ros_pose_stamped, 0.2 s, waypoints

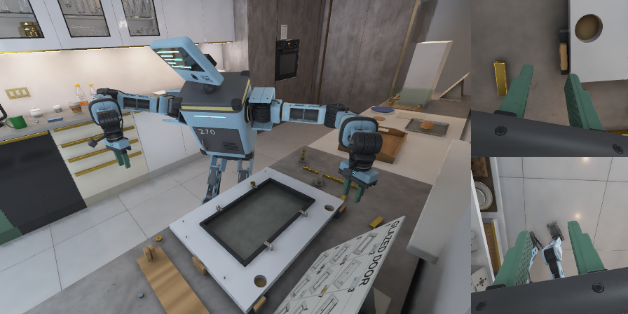R 474 -301 163, 0 0 -100, -26 -97 0, 40. L 411 636 108, 0 0 -100, -74 -67 0, 36. Base. Camera 1103 435 610, -84 -28 -47, -29 96 -5
right_pose: {position: {x: 0.4736, y: -0.3008, z: 0.1634}, orientation: {x: -0.992, y: 0.130, z: -0.001, w: 0.000}}
right_gripper: {position: 0.0403}
left_pose: {position: {x: 0.4112, y: 0.6359, z: 0.1082}, orientation: {x: 0.914, y: -0.406, z: 0.001, w: 0.002}}
left_gripper: {position: 0.0359}
base: {forward: 0.0000, left: 0.0000, turn_left: 0.000}

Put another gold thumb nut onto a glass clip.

right_pose: {position: {x: 0.4731, y: -0.3009, z: 0.1627}, orientation: {x: -0.992, y: 0.130, z: -0.001, w: 0.000}}
left_pose: {position: {x: 0.4112, y: 0.6674, z: 0.1053}, orientation: {x: 0.943, y: -0.334, z: -0.001, w: 0.000}}
base: {forward: -0.0001, left: 0.0001, turn_left: 0.000}
